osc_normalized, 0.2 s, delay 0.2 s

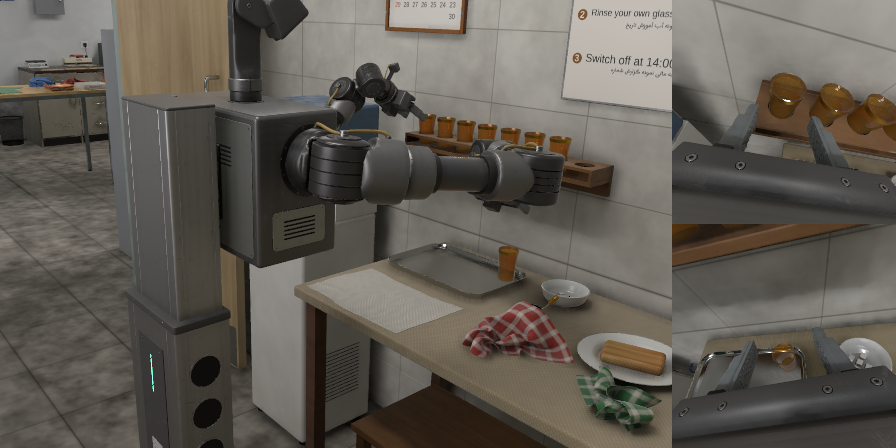R 747 -139 227, 84 11 -53, 13 -99 0, 69. L 805 274 400, 85 -1 -53, -1 -100 0, 62. Base. Camera -636 -1086 689, 61 73 -31, 77 -64 2

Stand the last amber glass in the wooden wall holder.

[0.021, 0.038, -0.202, -0.001, 0.001, 0.005, -0.28, 0.000, 0.000, 0.000, 0.000, 0.000, 0.000, -0.13, 0.000, 0.000, 0.000]
